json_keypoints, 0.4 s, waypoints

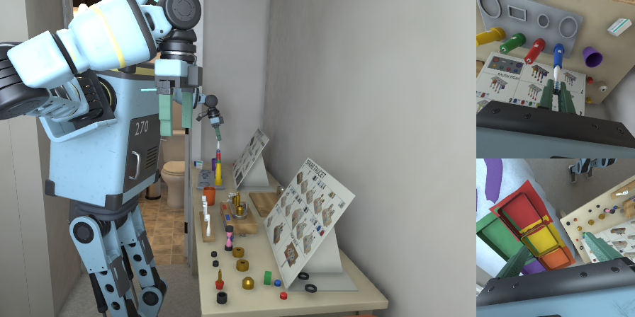R 337 -428 1232, 0 0 -100, 0 100 0, 110. L 183 720 1018, 25 6 -97, -23 97 0, 11. Base. Camera 549 -1049 1317, -14 97 -22, 99 15 4
{"right": {"points": [336.5, -428.7, 1351.9, 336.7, -493.5, 1231.8, 336.7, -363.5, 1232.0]}, "left": {"points": [153.0, 712.3, 1133.5, 179.5, 734.9, 1017.6, 186.8, 704.5, 1017.5]}, "base": [0.0, 0.0, 0.000]}

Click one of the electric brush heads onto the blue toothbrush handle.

{"right": {"points": [337.4, -428.3, 1352.4, 337.3, -493.1, 1232.3, 337.5, -363.1, 1232.5]}, "left": {"points": [153.3, 713.0, 1121.3, 181.0, 729.9, 1005.3, 185.6, 710.1, 1005.3]}, "base": [0.0, -0.3, 0.000]}
